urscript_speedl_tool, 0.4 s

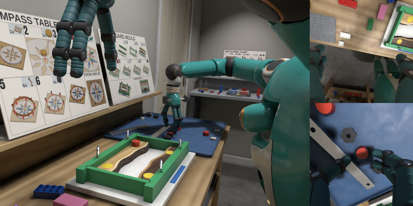R 84 303 1069, 0 100 1, 55 0 -83, 38, tips 0 -28 145, 12 27 147, -12 27 147. L -93 19 393, 0 100 0, 20 0 98, 126, tips 0 75 145, 12 -74 147, -12 -74 147. Base. Camera 1218, 1 19 98, 100 -5 0

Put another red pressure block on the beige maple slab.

speedl(in_tool([-0.001, -0.001, 0.037, 0.00, 0.00, 0.00]), a=5) # right
rq_move(181) # right
set_thumb([0.000, 0.000, 0.000]) # right
set_index([0.000, -0.003, 0.000]) # right
set_middle([0.000, -0.003, 0.000]) # right
speedl(in_tool([0.000, 0.000, 0.000, 0.00, 0.00, 0.00]), a=5) # left
rq_move(0) # left
set_thumb([0.000, 0.000, 0.000]) # left
set_index([0.000, 0.000, 0.000]) # left
set_middle([0.000, 0.000, 0.000]) # left
set_base([0.000, 0.000, 0.000])
